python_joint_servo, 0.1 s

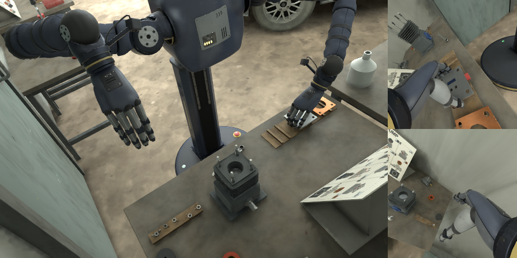R joints 26 110 2 118 104 -73 28, 411 -395 445, 0 0 -100, 100 0 0, 96, tips 15 -12 123, 21 106 124, 4 106 125, -13 107 122, -28 104 102. L joints 63 64 -98 114 96 -39 -54, 370 188 31, 0 0 -100, -1 100 0, 83, tips 15 3 125, 21 -95 126, 4 -96 125, -12 -96 121, -28 -93 108. Torso joints 695. Base. Camera 894 -457 894, -63 25 -74, 52 84 -16
right.servo_j([0.462, 1.926, 0.027, 2.063, 1.811, -1.266, 0.495])
right.gripper.move(0.096)
right.move_thumb(0.015, -0.012, 0.123)
right.move_index(0.021, 0.106, 0.124)
right.move_middle(0.004, 0.106, 0.125)
right.move_ring(-0.013, 0.107, 0.122)
right.move_little(-0.028, 0.104, 0.102)
left.servo_j([1.096, 1.122, -1.706, 1.987, 1.681, -0.677, -0.940])
left.gripper.move(0.083)
left.move_thumb(0.015, 0.003, 0.125)
left.move_index(0.021, -0.095, 0.126)
left.move_middle(0.004, -0.096, 0.125)
left.move_ring(-0.012, -0.096, 0.121)
left.move_little(-0.028, -0.093, 0.108)
torso.move(0.695)
base.move(0.000, 0.000, 0.000)

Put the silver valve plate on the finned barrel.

right.servo_j([0.468, 1.924, 0.023, 2.064, 1.810, -1.267, 0.494])
left.servo_j([1.105, 1.128, -1.702, 2.001, 1.678, -0.686, -0.927])
left.gripper.move(0.069)
left.move_thumb(0.014, -0.017, 0.126)
left.move_index(0.021, -0.085, 0.127)
left.move_middle(0.004, -0.091, 0.125)
left.move_ring(-0.012, -0.092, 0.122)
left.move_little(-0.027, -0.093, 0.108)
